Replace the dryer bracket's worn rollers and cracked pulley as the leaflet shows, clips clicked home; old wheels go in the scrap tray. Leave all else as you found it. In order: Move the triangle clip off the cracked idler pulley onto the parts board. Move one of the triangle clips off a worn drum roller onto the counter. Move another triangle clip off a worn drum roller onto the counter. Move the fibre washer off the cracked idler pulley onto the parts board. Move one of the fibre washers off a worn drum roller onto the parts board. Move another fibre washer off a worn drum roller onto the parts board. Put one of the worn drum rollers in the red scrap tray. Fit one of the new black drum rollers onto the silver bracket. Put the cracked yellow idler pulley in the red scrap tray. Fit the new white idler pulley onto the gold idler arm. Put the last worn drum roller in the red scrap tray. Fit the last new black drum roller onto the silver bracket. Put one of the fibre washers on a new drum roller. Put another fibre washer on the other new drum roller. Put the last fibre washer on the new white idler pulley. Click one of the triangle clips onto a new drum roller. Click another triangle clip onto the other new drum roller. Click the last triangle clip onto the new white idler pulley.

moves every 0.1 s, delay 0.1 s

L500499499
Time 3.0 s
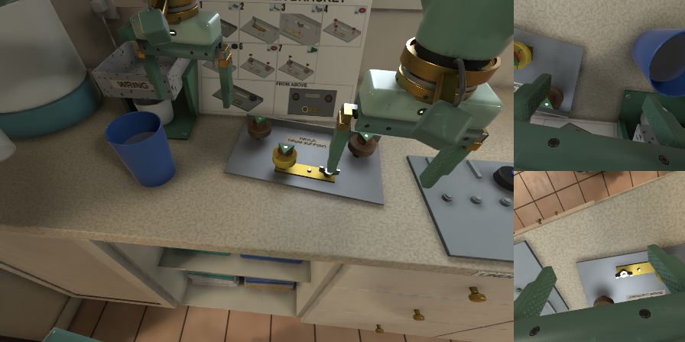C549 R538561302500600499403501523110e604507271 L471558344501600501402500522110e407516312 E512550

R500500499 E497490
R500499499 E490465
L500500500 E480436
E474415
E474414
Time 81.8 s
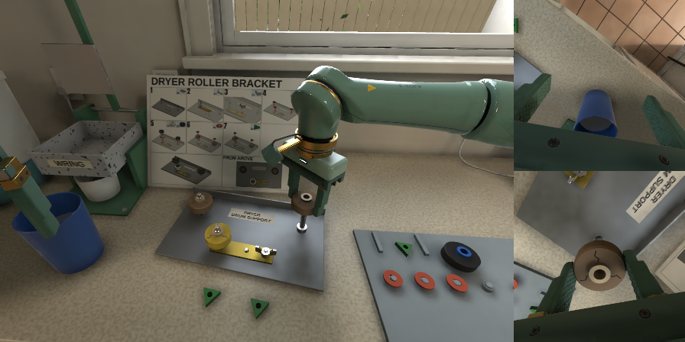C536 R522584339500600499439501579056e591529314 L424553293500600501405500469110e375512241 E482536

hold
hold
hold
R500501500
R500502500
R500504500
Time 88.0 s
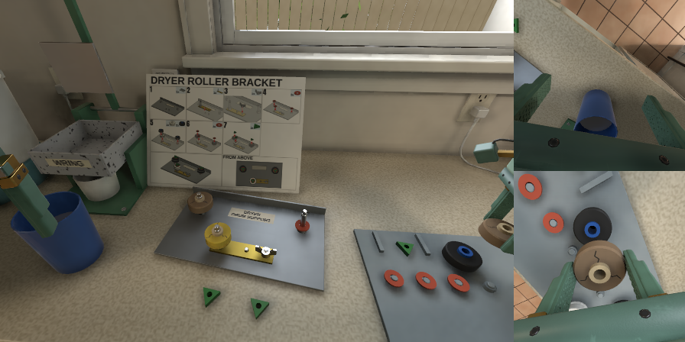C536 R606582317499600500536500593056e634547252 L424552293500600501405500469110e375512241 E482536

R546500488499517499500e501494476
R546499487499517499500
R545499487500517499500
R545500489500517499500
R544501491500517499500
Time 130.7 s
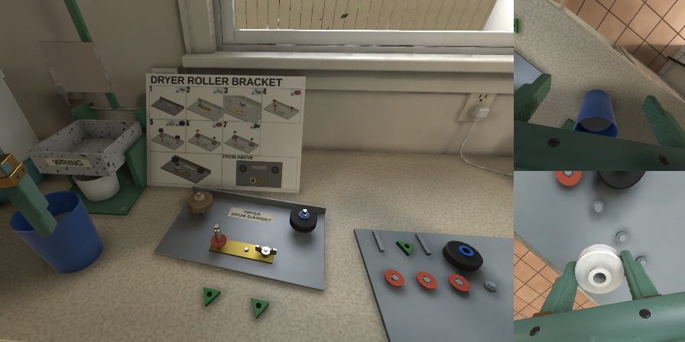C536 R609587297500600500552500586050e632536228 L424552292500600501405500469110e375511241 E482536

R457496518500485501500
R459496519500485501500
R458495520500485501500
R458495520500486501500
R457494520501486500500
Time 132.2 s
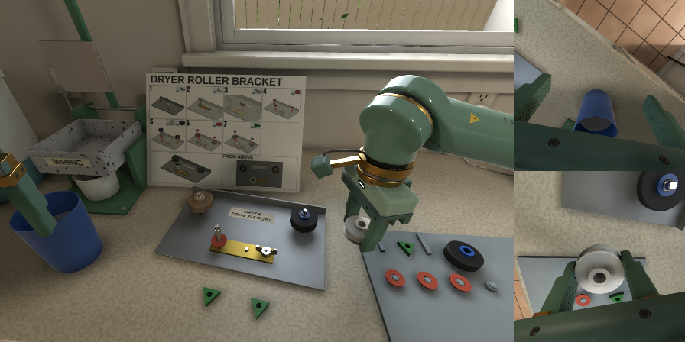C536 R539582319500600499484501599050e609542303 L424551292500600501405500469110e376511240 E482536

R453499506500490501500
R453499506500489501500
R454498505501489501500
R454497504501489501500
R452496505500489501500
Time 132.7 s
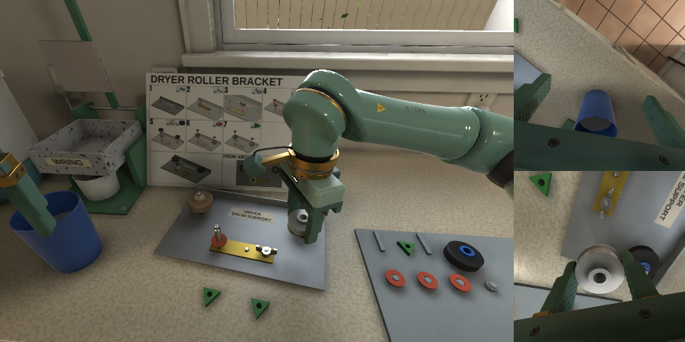C536 R515581322500600499465501594050e586541317 L424551292500600501405500469110e376511240 E482536

R453496506500489500500
R454497506501489500500
R455498506501489501500e456498505
R455499507500490501500
R462503507500492501500
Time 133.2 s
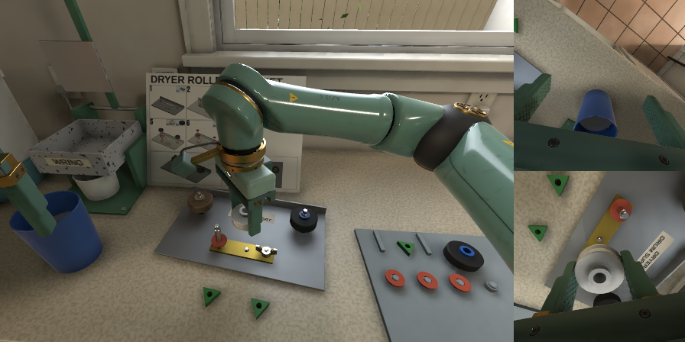C536 R490580325500600499447501585050e562538323 L424551292500600501405500469110e376511241 E482536

R471507506501493501500
R485510503
R495510501
R500506501500500501500
hold
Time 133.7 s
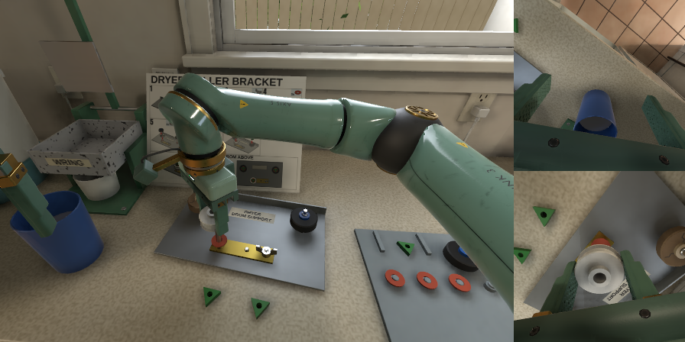C536 R477584327500600499439501579050e550539323 L424552292500600501405500469110e376511241 E482536

hold
R501499499
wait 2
R501500500
R501501500
R501502500
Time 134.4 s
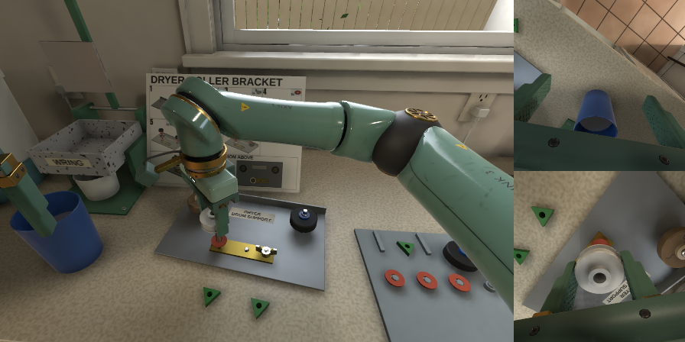C536 R478585327499600499439501579050e550540323 L424552292500600501405500469110e376511241 E482536

R501503500
R501503500
R500504500
R501505500
R501505499
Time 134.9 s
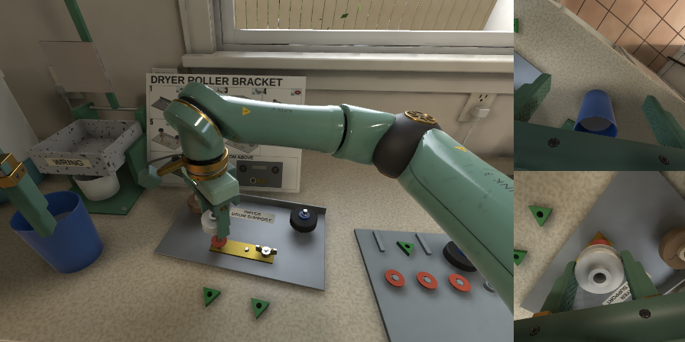C536 R478586328499600499439501579050e550541324 L424552292500600501405500469110e376511241 E482536

R501504499
R501503499
R501503499
R500503500
hold
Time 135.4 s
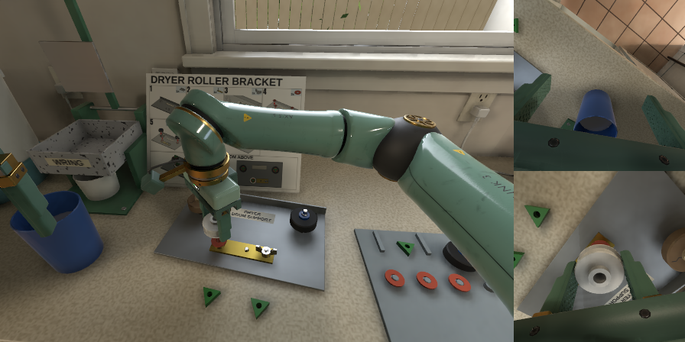C536 R478589328499600499439500579050e551542324 L424552292500600501405500469110e376511240 E482536

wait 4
R500499498
hold
hold
hold
R500500499
R501501499
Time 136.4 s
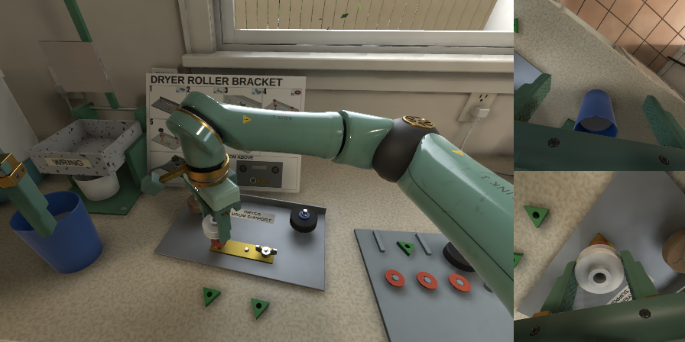C536 R478589328499600499439500579050e551542323 L424552292500600501405500469110e376511240 E482536

R501503499
R501504499
R501506499
R500507499
R500509499
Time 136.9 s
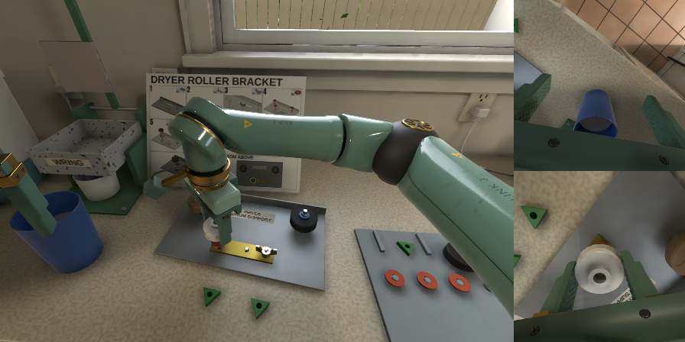C536 R478591328499600499439500579050e551543324 L424552292500600501405500469110e376511240 E482536

R500509498
R499508498
R499506498
R499504499
hold
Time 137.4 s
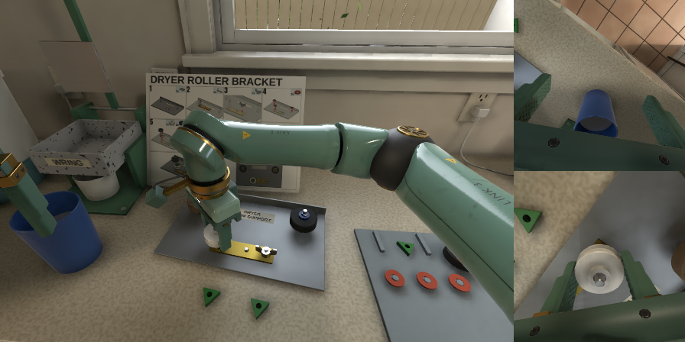C536 R478596328500600499439500579050e551546323 L424552292500600501405500469110e376511240 E482536

R500501499
hold
hold
hold
R499499499500500500520
hold
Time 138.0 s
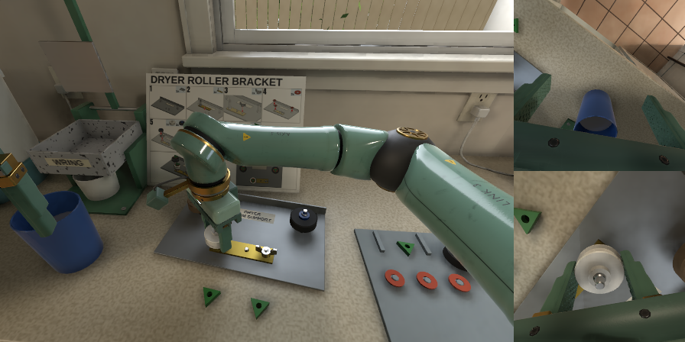C536 R478596328500600499439501579050e551547323 L424552292500600501405500469110e376511240 E482536

hold
hold
R501500500
hold
hold
hold
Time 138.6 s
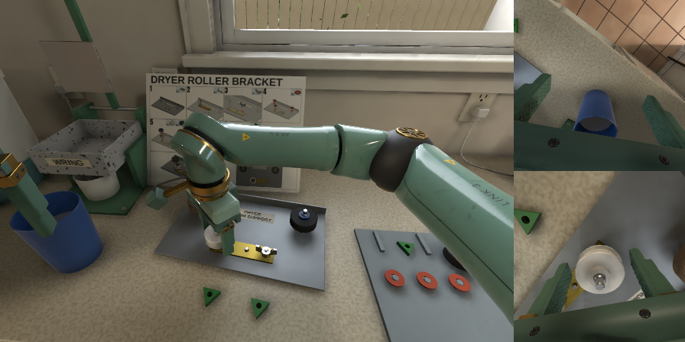C536 R478596328500600499439501579070e551547323 L424552292500600501405500469110e376511241 E482536

R500497499
R500493499
R500486499
R500480499
R499473501e498487500
R498472504
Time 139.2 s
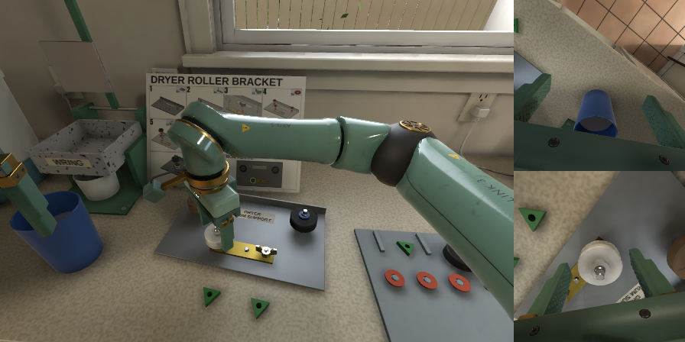C536 R478591327500600499439500579070e551543323 L424552292500600501405500469110e376511240 E482536

R494478512
R490486521
R486491527
R484494529
R484497530
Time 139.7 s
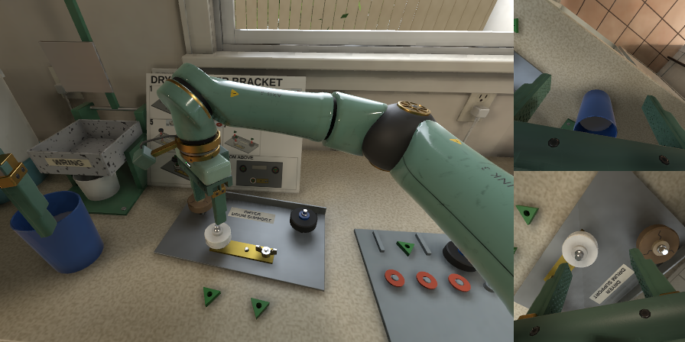C536 R474581336500600499439501579070e545536323 L424552292500600501405500469110e376511241 E482536

R485500530
R486505529
R487509526
R491518518
R494526510
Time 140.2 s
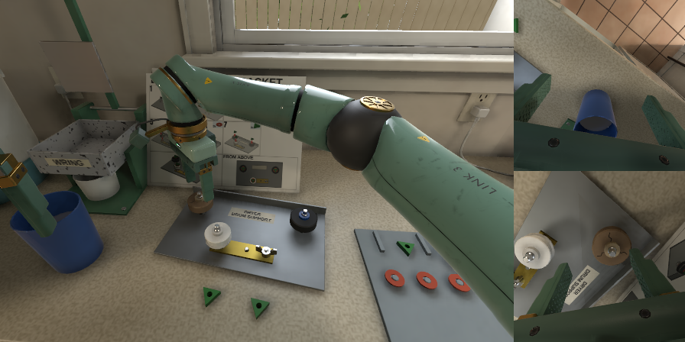C536 R466583351500600498439501579070e532535320 L424552292500600501405500469110e376511241 E482536

R497528503
R498524500
R499516499
R500510499
R501504499
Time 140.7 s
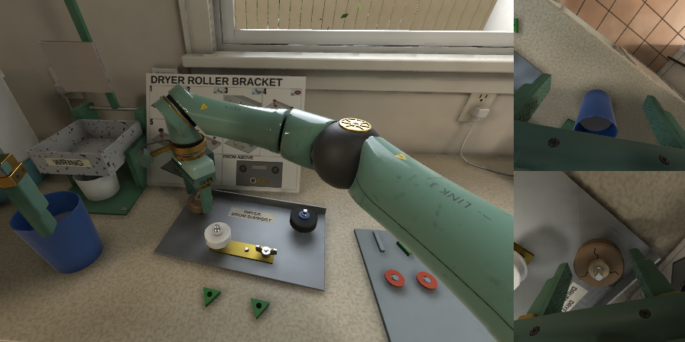C536 R464595353500600499439501579070e529541319 L424552292500600501405500469110e376511241 E482536

hold
hold
hold
R500500499500500500460
R500500500500500500460
R500499500500500500460
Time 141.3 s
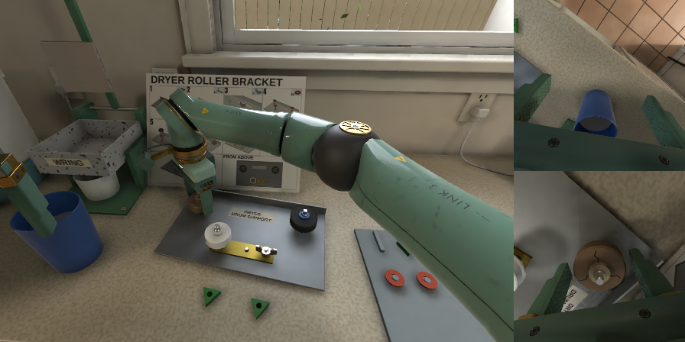C536 R464596353500600499439501579065e529542319 L424552292500600501405500469110e376511241 E482536

R500499500500500500490
R500499499500500500490
R500499499500500500490
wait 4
R501499500
R502498500
R502495500
R501493500
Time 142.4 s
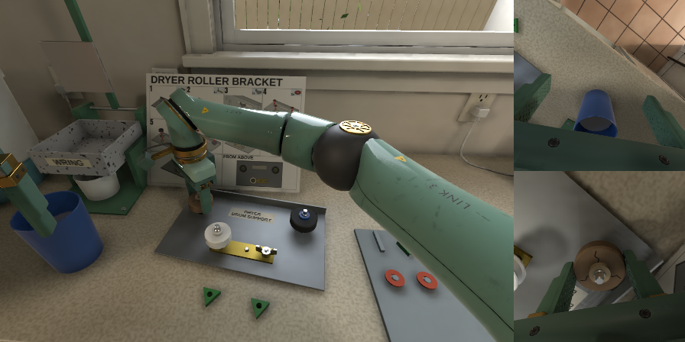C536 R465596353500600499439501579056e529542319 L424552292500600501405500469110e376511241 E482536

R501491500
R501490500
R501489500
R500489500e499498500
R500489500
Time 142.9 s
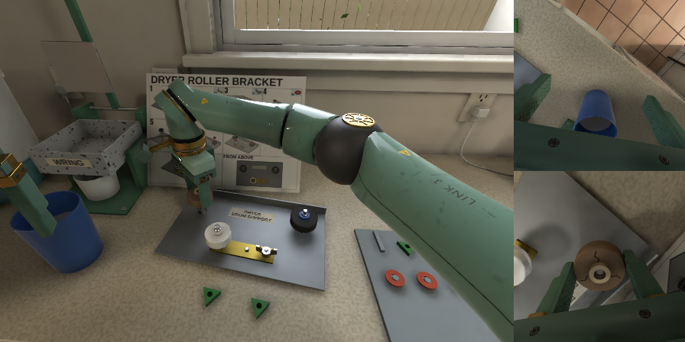C536 R465591353500600499439501579056e529540319 L424552292500600501405500469110e376511241 E482536

R501489500
R501490499
R501492499
R500495500
R500497500
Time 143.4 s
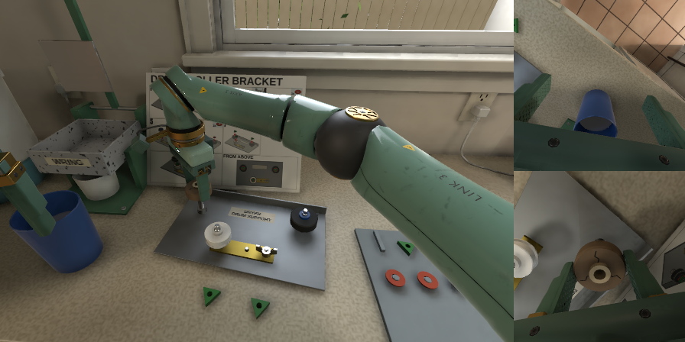C536 R465586353500600499439501579056e529537319 L424551292500600501405500469110e376511240 E482536

R500498499
hold
hold
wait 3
R499499500
hold
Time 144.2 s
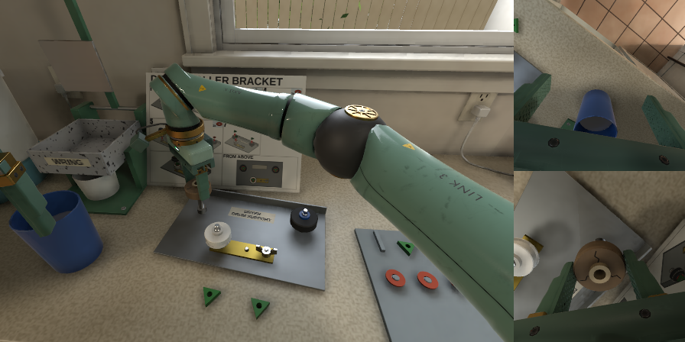C536 R465586353500600499439501579056e529537319 L424551292500600501405500469110e376511240 E482536

hold
R500500500
R500499501
hold
hold
